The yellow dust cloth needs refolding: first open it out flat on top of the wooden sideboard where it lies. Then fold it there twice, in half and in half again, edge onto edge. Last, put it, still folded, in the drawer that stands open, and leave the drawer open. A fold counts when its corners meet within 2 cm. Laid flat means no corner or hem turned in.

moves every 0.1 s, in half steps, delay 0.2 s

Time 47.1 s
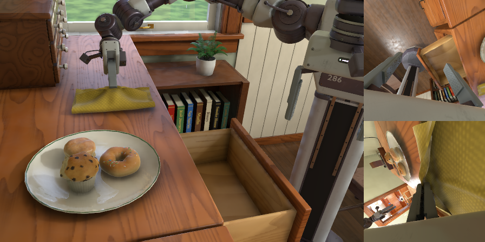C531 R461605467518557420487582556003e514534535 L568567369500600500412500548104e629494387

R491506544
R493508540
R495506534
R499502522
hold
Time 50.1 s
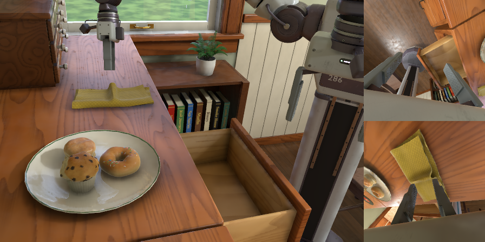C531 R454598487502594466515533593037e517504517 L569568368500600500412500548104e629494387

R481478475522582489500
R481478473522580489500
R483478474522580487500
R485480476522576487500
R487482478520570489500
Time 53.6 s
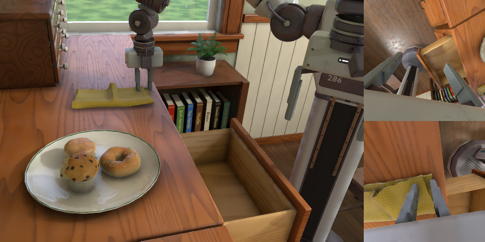C531 R481617493500600500596500528027e519506524 L568567369500600500412500548104e629494387

hold
hold
hold
R504496502
R504488502
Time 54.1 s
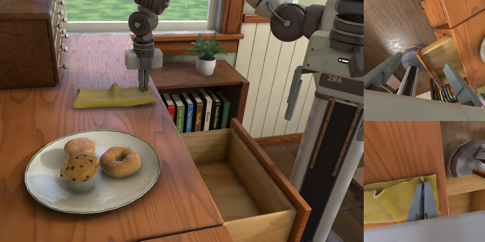C531 R480618493500600500596500528003e519506524 L568567369500600500412500548104e629494387

R502484502
R502482500
R502488500
R504492500
hold
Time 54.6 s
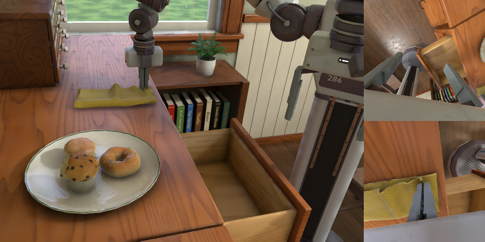C531 R480616493500600500596500528002e520505524 L568567369500600500412500548104e629494387

hold
hold
R512500504
R522500507
R526502507e504492502
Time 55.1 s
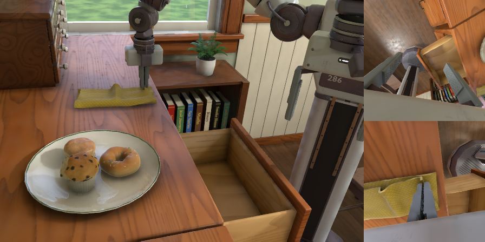C531 R481616493500600500596500528002e520504524 L568567369500600500412500548104e629494387

R524504507502500502526e502494500
R516502504
R508498502500500500500
R502494502
R502490502
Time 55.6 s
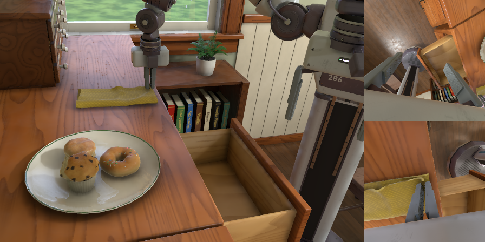C531 R485617494500600501596500528013e522503525 L569567369500600500412500548104e629494387

R506470502
R504450500500500500509
R482434489500502500500
R455432477
R427440466500504500500
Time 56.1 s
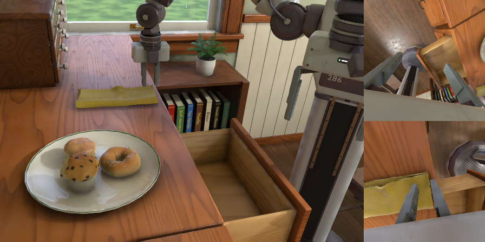C531 R485611495500600500596500528029e524500525 L568567369500600500412500548104e629494387

R411454459
R403462455500504500500
R405462457500504500500
R411462459
R421466462500502502500
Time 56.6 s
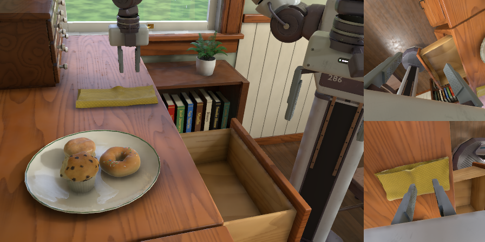C531 R467598486500600500597500525037e519498512 L568567369500600500412500548104e629494387

R441474472500502502500
R461482483
R482490493498502502500
hold
hold
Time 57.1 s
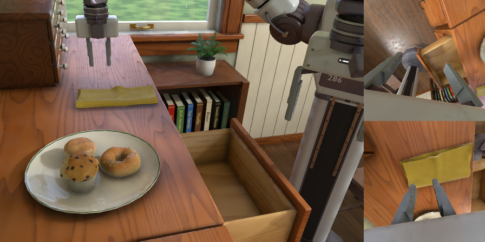C531 R449591478501600501597499523037e512502493 L568567369500600500412500548104e629493387

hold
hold
R492516496
R482538493
R470564489
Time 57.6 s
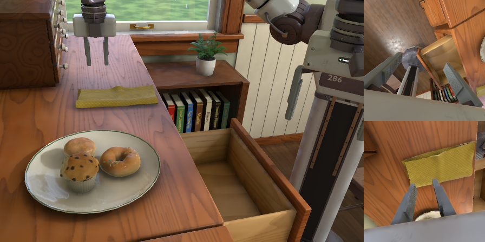C531 R448591478500600500597500523037e512502493 L568567369500600500412500548104e629494387

R464574487500498502500
R466574487
R476562489500498502500
R488550494
R496540498
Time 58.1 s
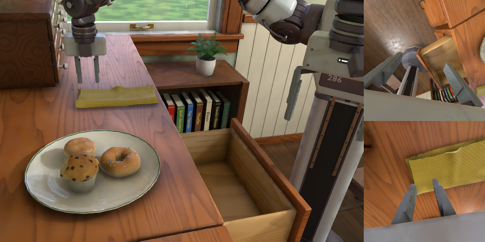C531 R440607474500600500597500524037e504517486 L568567369500600500412500548104e629494387

R500534502
R502530500
R502518500
hold
hold
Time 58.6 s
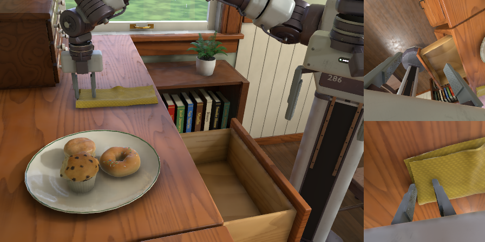C531 R438617474500600500597500524037e502522486 L568567369500600500412500548104e629493387

hold
hold
R504506500
R506512500498500498490
R506514500498500498490
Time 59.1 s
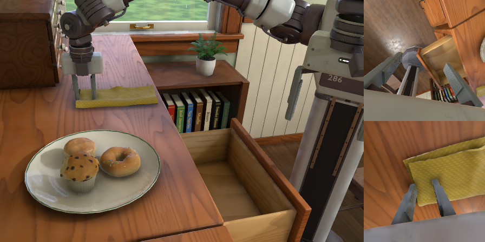C531 R438617474500600500597500524037e502522486 L569567369500600500412500548104e629494387

R506516500500500500490
R504514502500500500490
R502514502500500500490
R502514504500502500490
R504510504500502500491
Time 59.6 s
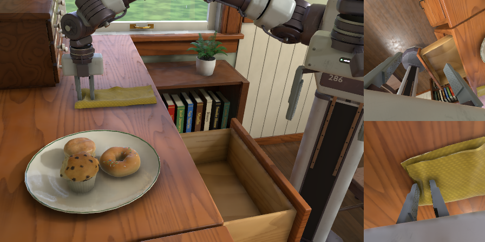C531 R439618474500600500597500524023e501523485 L569567369500600500412500548104e629494387

R504502504500500500493
R502492504500500500494
R504486502500500500495
R504484502
hold
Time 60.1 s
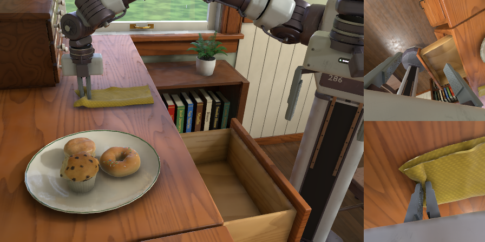C531 R438618474500600500597500523008e501523486 L568567369500600500412500548104e628494387

R506490502
hold
hold
hold
R506494502496500512500
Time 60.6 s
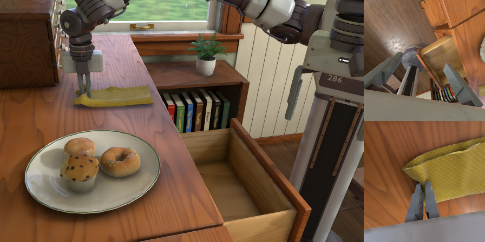C531 R439616474500600500597500523007e502521486 L568567369500600500412500548104e629493387

R510490504495500522500
R514486504493500530500e520464575 L506498504
R512484506493500532500e522470575
R512486504491500532500e522480573
R512486502491500530500
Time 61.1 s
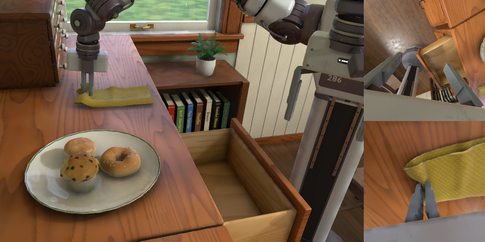C531 R440615474488599497596512523007e505516496 L568567369500600500412500548104e629493387

R512488502491500530500
R512484502493500530500
R516484506493500532500
R520480505491498536500
R524480507489498538500
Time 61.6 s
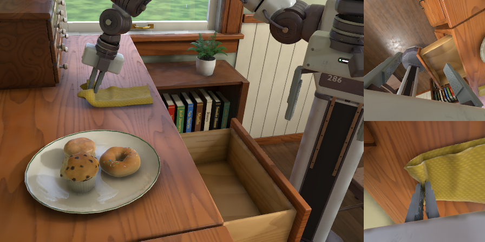C531 R442612475463592490590539522007e511512514 L568567369500600500412500548104e629494387

R528478507489500540500
R530480507489500540500
R532480507489500540500
R538480511489500536500
R548480515491500532500
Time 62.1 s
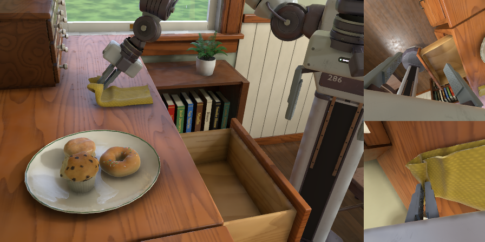C531 R448608476436575483572567518006e518509526 L569567369500600500412500548104e629494387

R559484516493500526500
R567490518495500520500
R567500518496500512500
R563510516
R554516512500500502500
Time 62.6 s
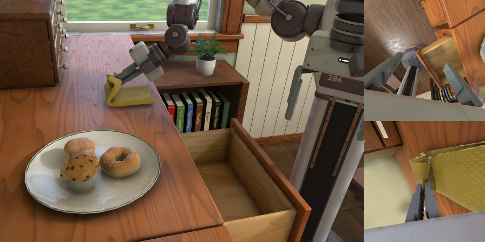C531 R460604479419555479554583512006e524511536 L569567369500600500412500548104e629494387

R546516511
R530510507
hold
hold
hold
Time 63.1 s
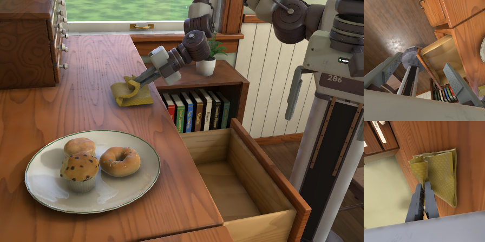C531 R472607482418553479552584512006e527521545 L568567369500600500412500548104e629494387

hold
R504504500502500496500
R508508498502500492512
R508508498
hold
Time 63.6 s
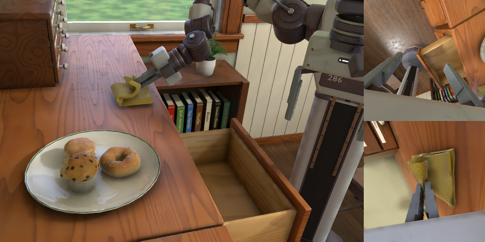C531 R472608482419554479553584512006e526520544 L568567369500600500412500548104e629494387

hold
R504498504
R506498502502500500500
R508496502502500498500
R522492505504500488500
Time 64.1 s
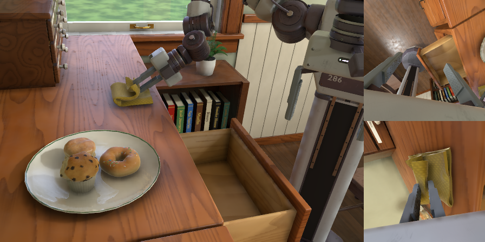C531 R473609482420557479555582513018e525517541 L568567369500600500412500548104e629494387

R536488511505500476512
R544482511509500468500
R540474509509500464500
R530456507511500458500e561378396
R518440505513500452500e580400434
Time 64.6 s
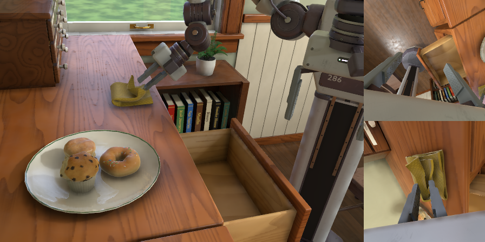C531 R479607483431570482568572516029e529493522 L569567369500600500412500548104e629494387

R512440506513500458500e568442486
R510450508509500468500e543478519
R506470506503500480500e517498522
Re502502508
hold
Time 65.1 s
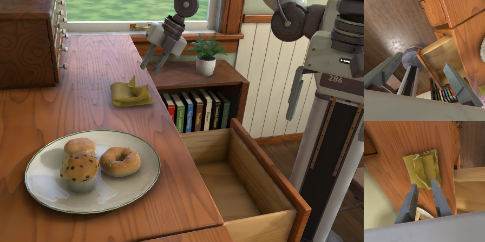C531 R483595484457590489587544522030e543479518 L569567369500600500412500548104e629494387

hold
hold
R492506508504500488510e478516503
R478516515507500474500e456532503
R463528521513500458500e430550496
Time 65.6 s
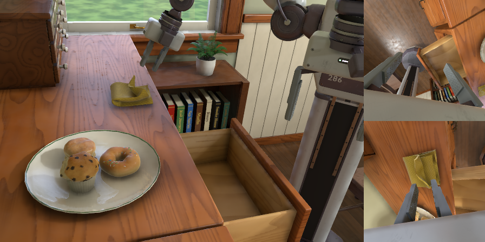C531 R483594484459591489588542522030e543479518 L568567369500600500412500548104e629494387

R457532525515500452500e415556471
R465532521513502454500
R478528515509502466500
R492528510505500480500
R496530506
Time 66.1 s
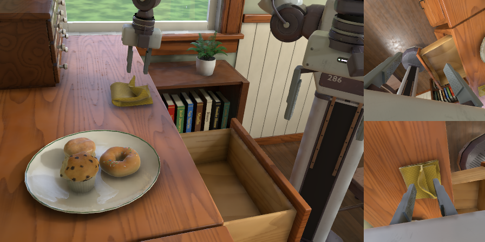C531 R474602489494600499597506524040e525492512 L568568369500600500412500548104e629494387

R500532504500500500500
R500530502
R502518502
hold
hold
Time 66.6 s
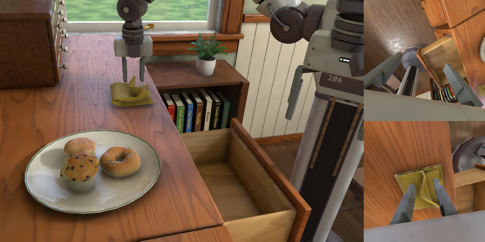C531 R472609491500600500597500524040e520497511 L569567369500600500412500548104e629494387

hold
hold
R502500502500500500482
R502504502500500500460
R502506502
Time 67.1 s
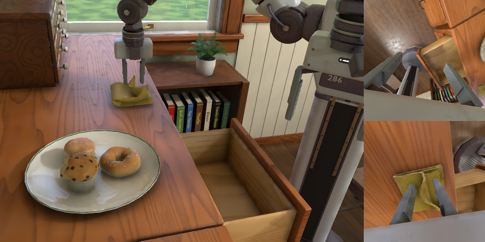C531 R473610490499600500597500524040e520497511 L569567369500600500412500548104e629494387

R502504500
R502502500
R504502500
R504500502
R504500502498498502500
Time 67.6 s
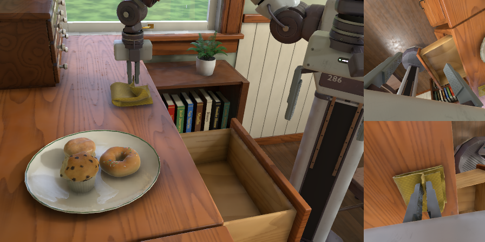C531 R472611490500600500597500524003e519498511 L568567369500600500412500548104e629494387

R510500504496498512500
R518502507493500522500
R524500509491500530500
R524500509489500534500
R524502507489500532500
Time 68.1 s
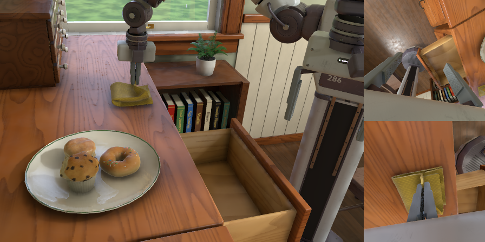C531 R474612491490599497597510524002e524496518 L568567369500600500412500548104e629494387

R522504507491500530500
R520506507493500526500
R520504507493500524513
hold
R508498502498500506500
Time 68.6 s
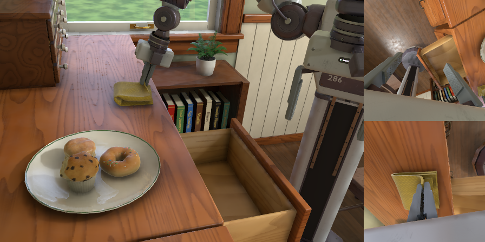C531 R479613493465593490590536522003e531496529 L569567369500600500412500548104e629494387

hold
R504498500
hold
R506494504500500500514
R522486507502500492500
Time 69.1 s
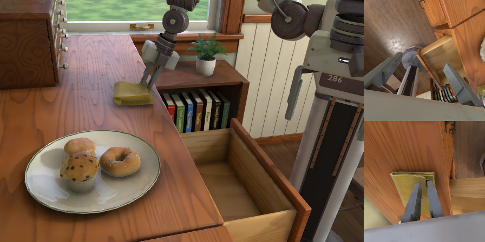C531 R480614493461591489589541522015e531496530 L568567369500600500412500548104e629494387

R534474511506500484527
R528450507509500470500
R510430496513500460500e507466460
R479428473513500458500e475494457
R459440451511500464500e448510438
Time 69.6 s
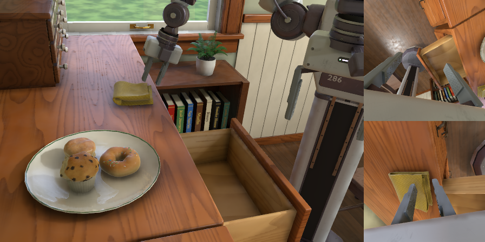C531 R485607495474596493593527523044e535489525 L569567369500600500412500548104e629494387

R456460449507500472500
R467474459505500480500
R485486478
hold
hold
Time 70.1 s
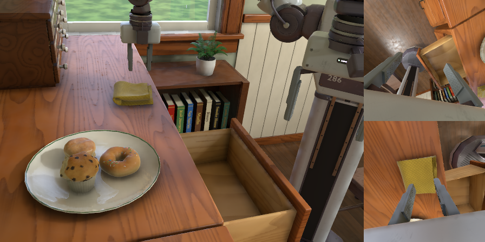C531 R476596485500600500597500524044e526490512 L568568369500600500412500548104e629494387

hold
hold
hold
hold
R502498500
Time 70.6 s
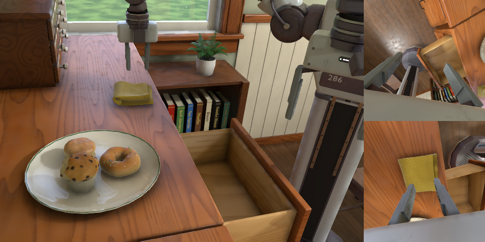C531 R476595485500600500597500524044e526490512 L568567369500600500412500548104e629494387

R502498500
hold
hold
R514518510500504500484
R527540517500508500500
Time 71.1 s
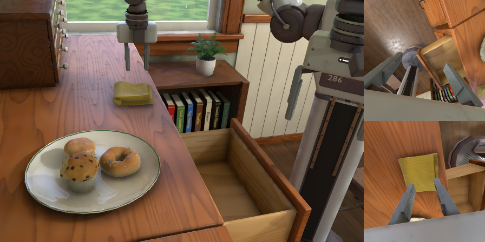C531 R476596485500600500597500524044e526490512 L569567369500600500412500548104e629494387

R539558525500512498500
R537564525500512500500
R529558517500508500500
R516548510
R508540504
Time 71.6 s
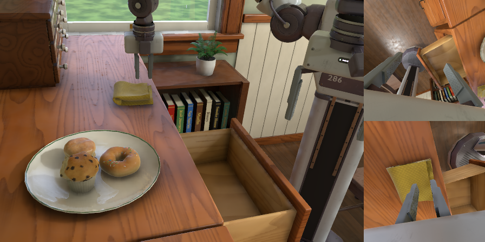C531 R482606489500600500598500518028e524495517 L569567369500600500412500548104e629494387

R504534502
R504522500
hold
hold
hold
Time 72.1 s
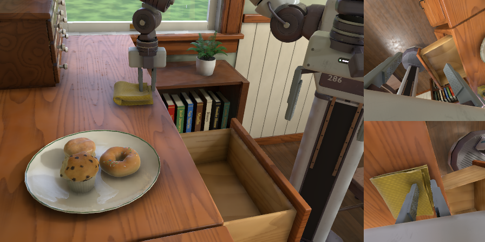C531 R483616490500600500599500516028e520501519 L568567369500600500412500548104e629494387

hold
R498500500500500500490
R494502500500500500490
R492504500500500500490
R492506500500500500490
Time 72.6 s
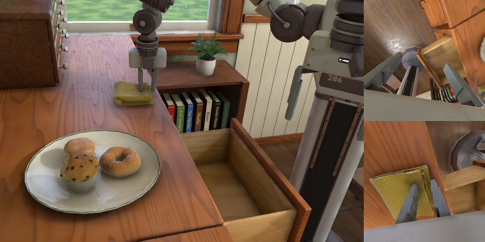C531 R483616490500600500599500516028e520501519 L569567369500600500412500548104e629494387

R496504500500500500491
R500502500500500500494
hold
R502498502
R502488502
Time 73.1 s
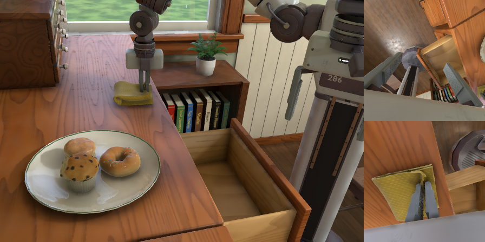C531 R481617489500600500599500516006e519502518 L568567369500600500412500548104e629494387

R502480502
R502474500
R502476500
hold
hold
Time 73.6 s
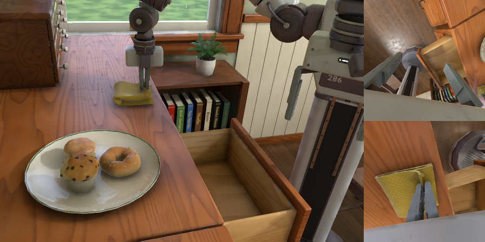C531 R481614489500600500599500516005e521500518 L568567369500600500412500548104e629494387

hold
R502498502
hold
R504490502
R506480502
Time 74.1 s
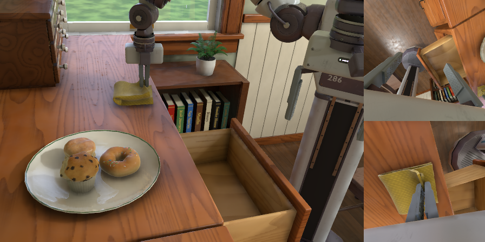C531 R481613489500600500599500516005e521499518 L568567369500600500412500548104e629494387

R512474502e512482494
R518476503
R522484505
R522492507
R518498505
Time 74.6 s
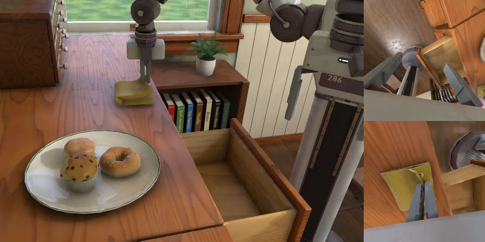C531 R483609489500600500599500516005e523496518 L569567369500600500412500548104e629494387

hold
R506498502
hold
hold
hold
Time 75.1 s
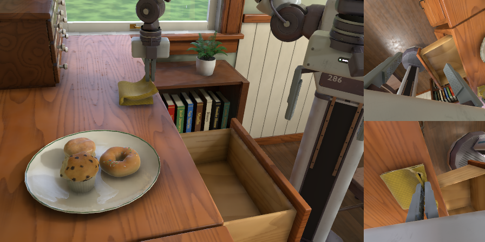C531 R486608490500600500599500516005e525495519 L568567369500600500412500548104e629494387

hold
hold
R504498502
hold
hold
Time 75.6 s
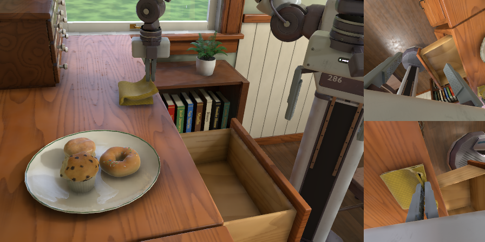C531 R486608490500600500599500516005e525495519 L568567369500600500412500548104e629494387

hold
hold
R502510502
R502522502
R504530500
